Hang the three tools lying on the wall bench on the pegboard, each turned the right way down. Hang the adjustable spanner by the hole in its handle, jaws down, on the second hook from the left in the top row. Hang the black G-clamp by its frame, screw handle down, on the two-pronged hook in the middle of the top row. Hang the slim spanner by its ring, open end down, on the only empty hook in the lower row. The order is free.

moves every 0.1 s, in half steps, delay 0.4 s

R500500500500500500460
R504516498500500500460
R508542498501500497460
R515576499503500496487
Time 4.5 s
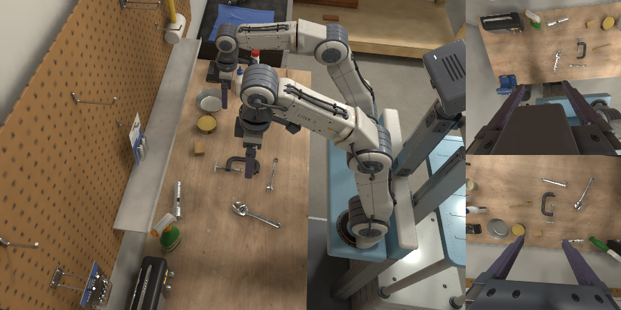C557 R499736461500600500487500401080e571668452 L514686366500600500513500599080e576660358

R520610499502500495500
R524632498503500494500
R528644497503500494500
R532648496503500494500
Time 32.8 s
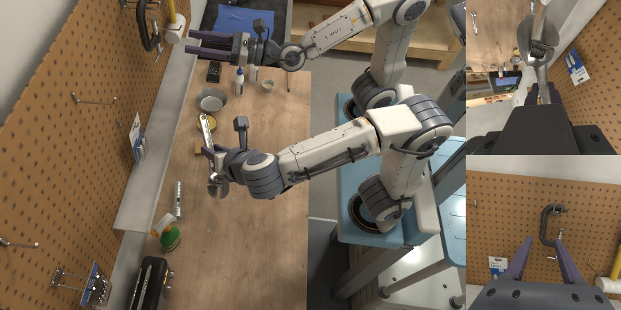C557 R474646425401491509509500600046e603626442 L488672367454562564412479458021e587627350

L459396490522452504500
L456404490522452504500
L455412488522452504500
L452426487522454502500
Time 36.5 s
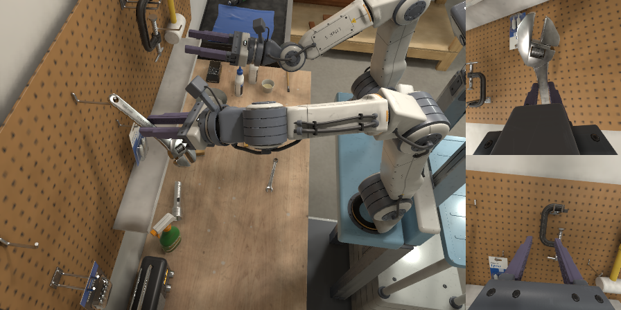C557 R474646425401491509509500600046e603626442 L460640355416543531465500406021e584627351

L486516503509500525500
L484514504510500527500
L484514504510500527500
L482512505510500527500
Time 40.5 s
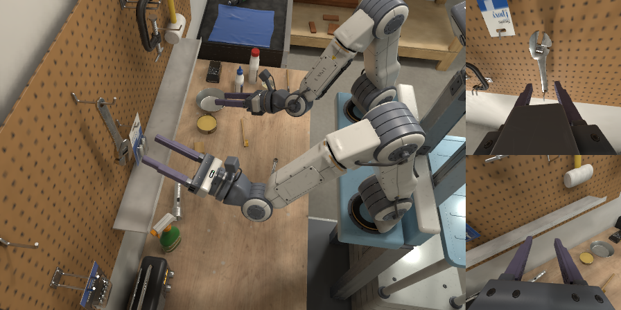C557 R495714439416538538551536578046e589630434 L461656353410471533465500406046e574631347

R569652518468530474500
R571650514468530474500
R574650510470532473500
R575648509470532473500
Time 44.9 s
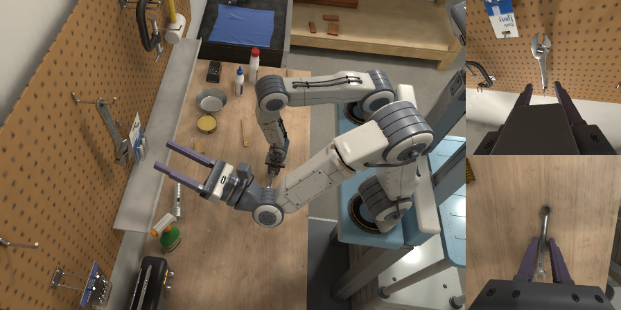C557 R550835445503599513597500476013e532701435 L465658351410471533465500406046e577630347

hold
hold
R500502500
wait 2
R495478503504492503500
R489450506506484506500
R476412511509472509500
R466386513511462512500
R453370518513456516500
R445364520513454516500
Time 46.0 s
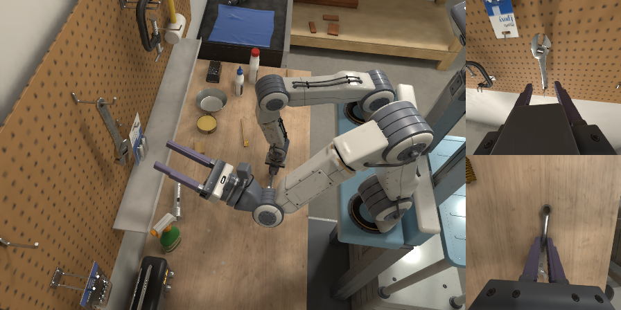C557 R549833446502599514598501479012e533698434 L465658351410471533465500406046e577630347

R438362524516456517500
R435362526516456517500
R432364525517456518500
R432364525517456518500
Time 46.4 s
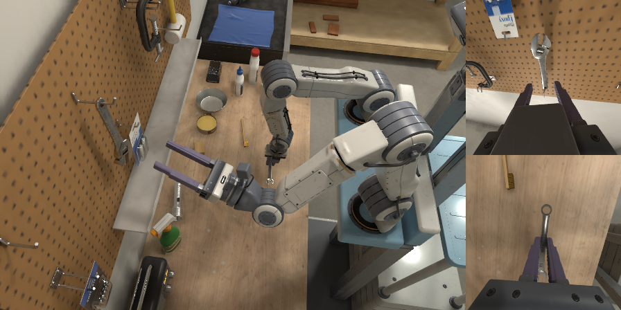C557 R543815448491598519600509500012e537680434 L465658351410471533465500406046e577630347

R430364526517456518500
R430362526517456518500
R432362525517456518500
R432360525517456518500
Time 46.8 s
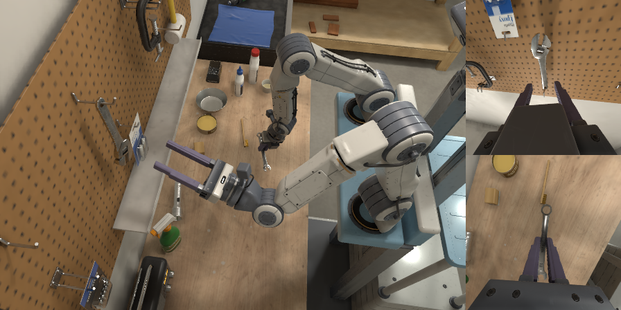C557 R532793452477594523595518525012e547660437 L465658351410471533465500406046e577630347

R434360524517456518500
R435358523518456520500
R437358522518456520500
R439356521518456520500
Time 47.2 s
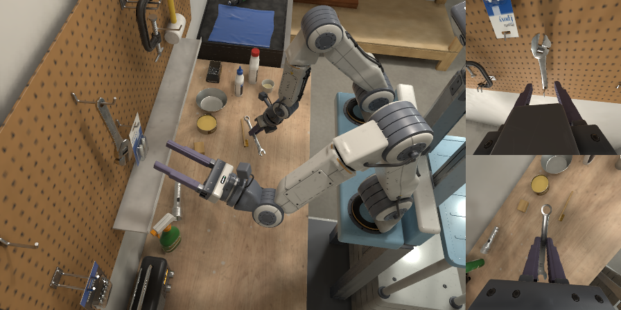C557 R523775455464590524586523545012e558647441 L465658351410471534465500406046e577630347

R441356520518458520500
R442354520519458522500
R444354519520458521500
R446356518520458521500
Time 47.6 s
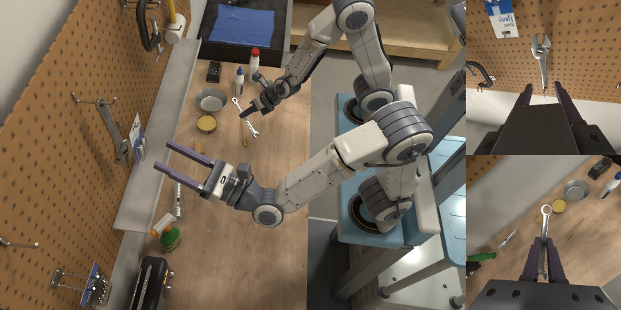C557 R511750459448583521568526568012e580633446 L465658351410471534465500406046e577630347

R452372517518462517500
R457390514517468514500
R463406511516472512500
R461404512516472512500
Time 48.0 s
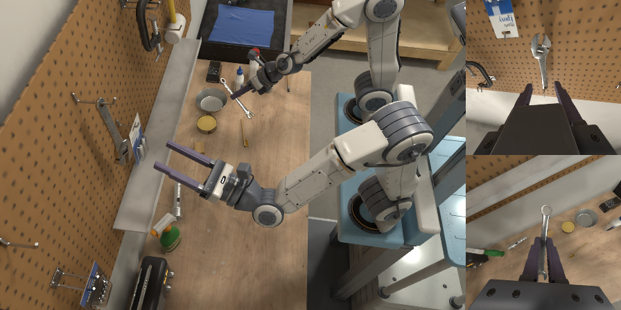C557 R504730461436575516550526582012e592628448 L465658351410471534465500406046e577630347

R455390513517466516500
R446380518520462516500
R438374520522458520500
R435384523523458517500
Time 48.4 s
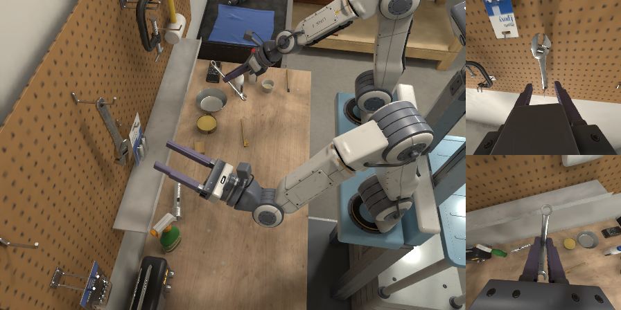C557 R497713464428569510533521592012e601626448 L465658351410471534465500406046e577630347

R436400525525460516500
R443422524521464514500
R452444521517472511500
R466466516511482508500
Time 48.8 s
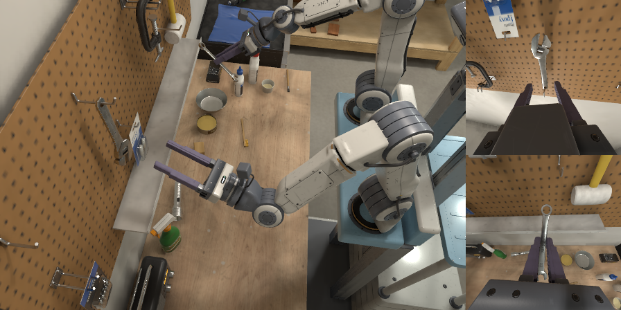C557 R489696466421562502512513598012e604626449 L466658351410471533465500406046e577630347

hold
hold
hold
hold
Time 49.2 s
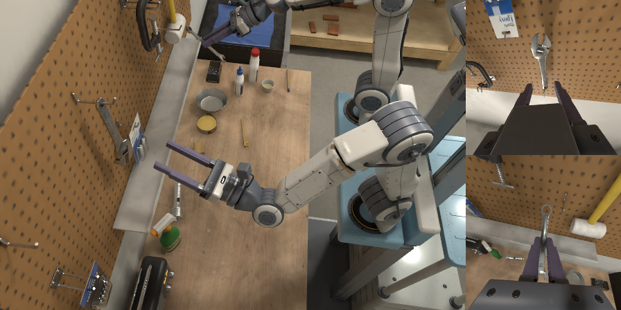C557 R480684470418557493493502600012e599627451 L465658351410471533465500406046e577630347

hold
hold
hold
hold
hold
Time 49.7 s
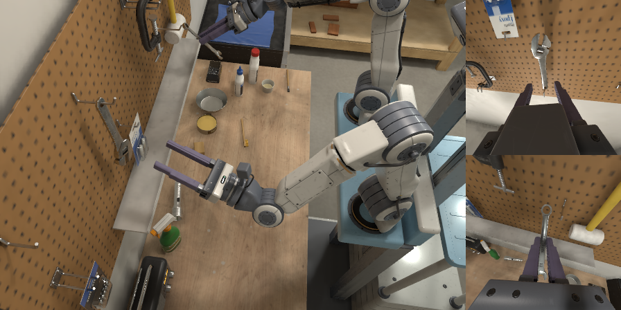C557 R478682471417556492491500600012e597627452 L465658351410471533465500406046e577630347

R498502522502498499500
R492504540
R490508553
R488508550
R489510535
R490510524
R490512512
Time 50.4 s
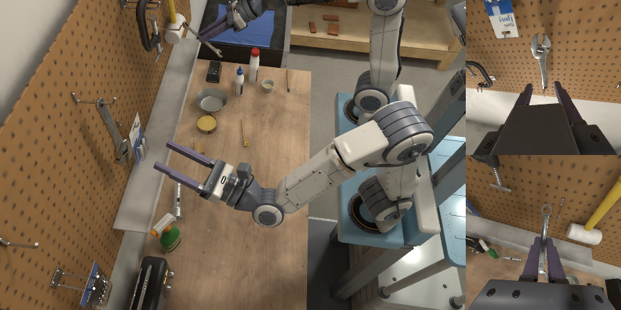C557 R477683475418556492490500599012e595628454 L465658352410471534465500406046e577630347

R492514506
R495514503
R494514501
R494514501
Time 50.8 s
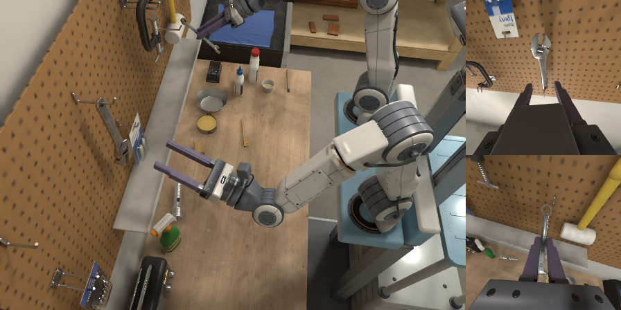C557 R476684480418556492490500599012e593629456 L465658351410471533465500406046e577630347

R493516499
R494516501
R494516501
R494516501
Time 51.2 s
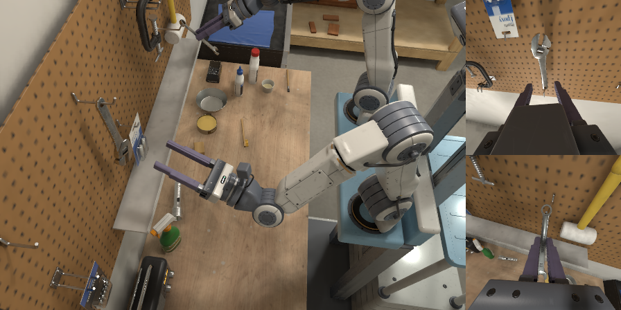C557 R474687480418556492490500599012e591629457 L465658351410471533465500406046e577630347

R493516499
R490516498498500505500
R488514499498500513500
R488514499498500517500
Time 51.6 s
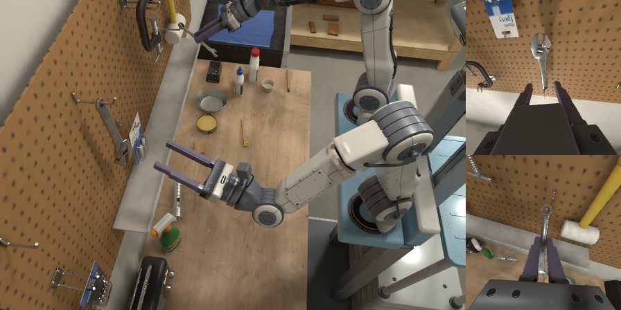C557 R473689480418556492490500599012e589630457 L465658351410471533465500406046e577630347

R489510501499500519500
R491510500500500516500
R491508500499500514500
R488508499499500514500
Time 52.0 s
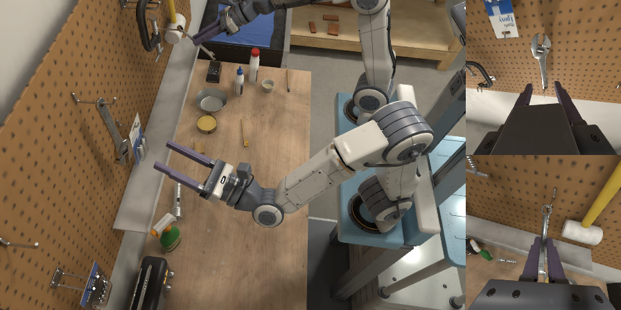C557 R472692480415552491490500599012e588631458 L465658351410471533465500406046e577630347

R487508500499500519500
R482510501498500526500
R478510501497500536500
R473510501496500539500
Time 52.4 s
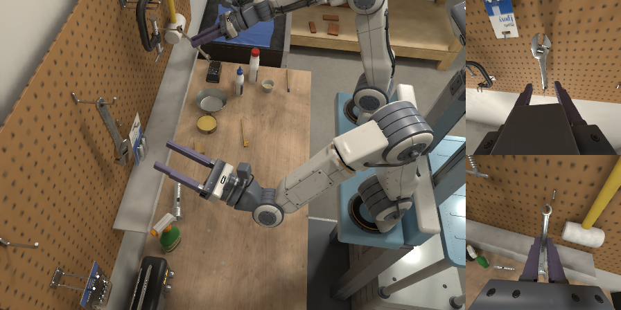C557 R470693480411545491489500599012e586631459 L465658351410471533465500406046e577630347

R470508503497502540500
R466506505498502539500
R465504503498502538500
R463504504497502533500
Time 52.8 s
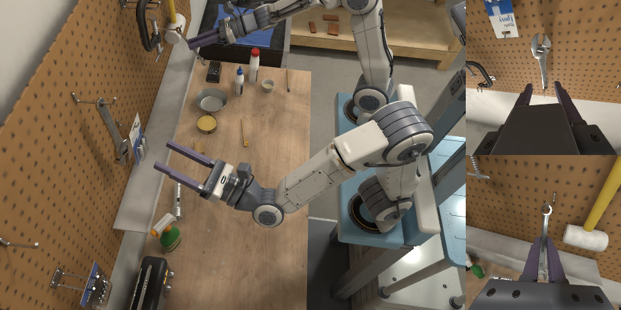C557 R467695480405530489489500599012e581633461 L465658351410471533465500406046e577630347

R463504504498502530500
R470504503497500524500
R474504503499500519500
R480504501499500514500
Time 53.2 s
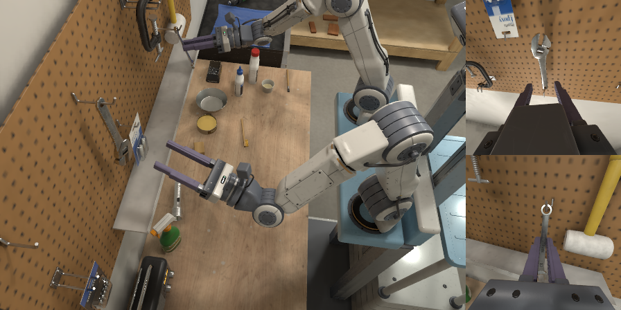C557 R461696480401510490490500599012e573639465 L465658351410471533465500406046e577630347

R486506499499500512500
R490506498
hold
hold
